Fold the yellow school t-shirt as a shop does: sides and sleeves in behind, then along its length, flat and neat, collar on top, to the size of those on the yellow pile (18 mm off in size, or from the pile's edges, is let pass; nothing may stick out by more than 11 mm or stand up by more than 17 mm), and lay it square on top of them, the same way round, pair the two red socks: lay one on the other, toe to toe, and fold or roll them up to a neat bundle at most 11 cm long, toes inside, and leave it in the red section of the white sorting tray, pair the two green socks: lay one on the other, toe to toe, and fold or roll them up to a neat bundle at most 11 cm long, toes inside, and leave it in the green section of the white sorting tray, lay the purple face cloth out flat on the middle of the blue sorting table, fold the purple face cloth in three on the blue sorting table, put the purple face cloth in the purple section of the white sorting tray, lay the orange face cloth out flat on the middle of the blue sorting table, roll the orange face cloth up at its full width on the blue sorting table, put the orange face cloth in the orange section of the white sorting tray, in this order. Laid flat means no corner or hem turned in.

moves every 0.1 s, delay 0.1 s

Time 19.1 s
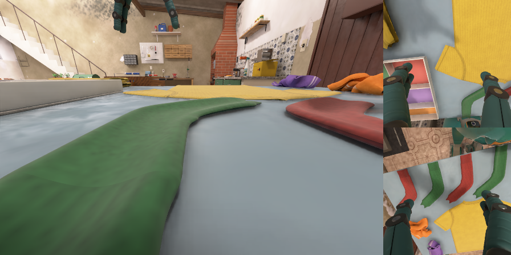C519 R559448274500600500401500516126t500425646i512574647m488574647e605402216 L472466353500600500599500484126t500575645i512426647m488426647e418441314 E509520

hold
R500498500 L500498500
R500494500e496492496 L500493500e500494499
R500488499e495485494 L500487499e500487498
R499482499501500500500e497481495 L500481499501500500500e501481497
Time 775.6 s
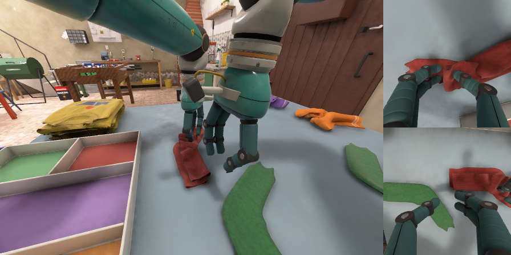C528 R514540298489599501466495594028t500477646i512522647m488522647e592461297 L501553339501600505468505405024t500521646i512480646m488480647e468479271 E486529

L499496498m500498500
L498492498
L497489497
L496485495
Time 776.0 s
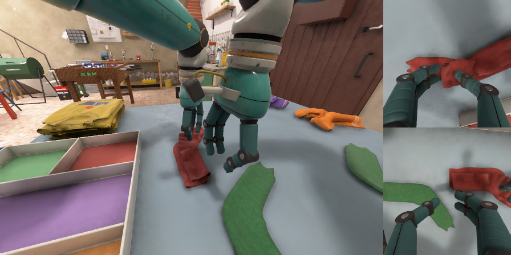C528 R514540298489599501466495594028t500477646i512522647m488522647e592461297 L500549338501600505468505405027t500523646i512478647m488478647e462475273 E486529

L495484494
L497489496
L499496498
hold
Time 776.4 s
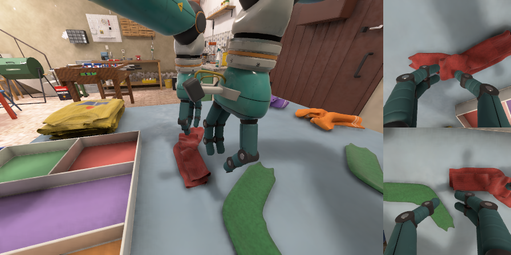C528 R514540298489599501466495594028t500477646i512522647m488522647e592461297 L499545337501600505468505405027t500523646i512478647m488478647e456471274 E486529

hold
R502499501500501499500 L498498498500496500500
R504499503500502498500 L495496496500492500500
R507498505500503498500 L491493495499487500500
R508498506500504498500e503494499 L490492493498484500500
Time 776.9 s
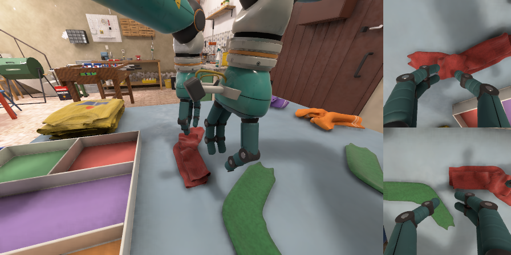C528 R515539299490600501468496595028t500477646i512522647m488522647e593461297 L498544335501600505476505403027t500523646i512478647m488478647e452469274 E486529

R509498506500505498500 L489491492499482500500e483485501
R509498506499505497500 L488492491499482500500
R508496506499505497500 L488490491499482500500
R507498506499504497500 L489493491498482499500
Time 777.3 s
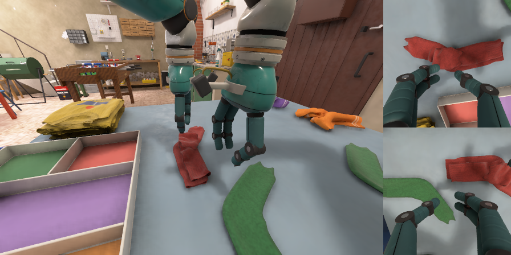C528 R519538302494600501474497597028t500477646i512522647m488522647e594458296 L493540332500600503502503400027t500523646i512478647m488478647e445463275 E486529

R507498507500504497500 L488492492498482500500
R507498507500505497500 L487493492498482500500
R506498506500505497500 L487494492499482500500
R505498506499504498500t500499500i500501500m500501500 L486494492499482500500
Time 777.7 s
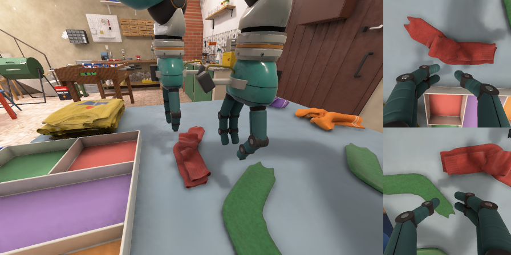C528 R522537304498600501481499598028t500477646i512522647m488522647e594458296 L487537328500600501528501404027t500523646i512478647m488478647e438459274 E486529

R504498507499504499500 L487494491499482500500
R505498509500505499500 L487493491499482500500
R505499509500505499500 L487493491500482500500
R504500509500504500500 L486493491500482500500
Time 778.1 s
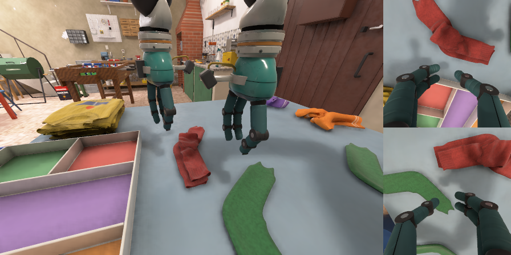C528 R524537308500600500488500599029t500476646i512523647m488523647e595457295 L482534325500600500553500415027t500523646i512478647m488478647e431455272 E486529

R504500509500504500500 L485494491500482500500
R504499510501504500500 L485494491499482500500
R504499510501504500500 L486495491499482500500
R503499510500504500500 L486496490500482500500e486488494
